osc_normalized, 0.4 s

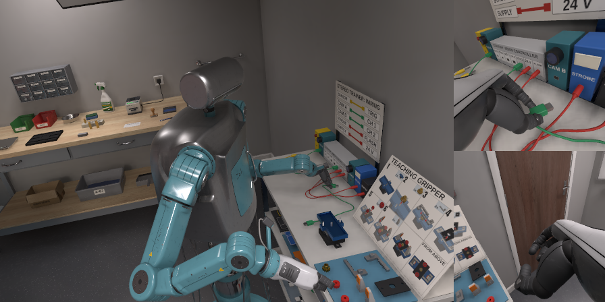R 399 -361 262, 39 60 -70, 84 -54 0, 12, tips 17 28 106, 18 66 108, 6 43 74. L 421 363 56, 50 -3 -87, -4 -100 1, 5, tips 17 -33 124, 16 -59 126, 7 -46 62. Base. Camera 425 -960 933, -30 84 -45, 95 28 -13

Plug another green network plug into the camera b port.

[0.000, 0.000, 0.000, 0.000, 0.000, 0.000, 0.76, 0.000, 0.000, 0.000, 0.000, 0.000, 0.000, 0.000, 0.000, 0.000, 0.062, 0.110, 0.005, 0.002, 0.004, 0.457, 1.00, 0.000, 0.000, 0.000, 0.000, 0.000, 0.000, 0.000, 0.000, 0.000, 0.000, 0.000, 0.000]
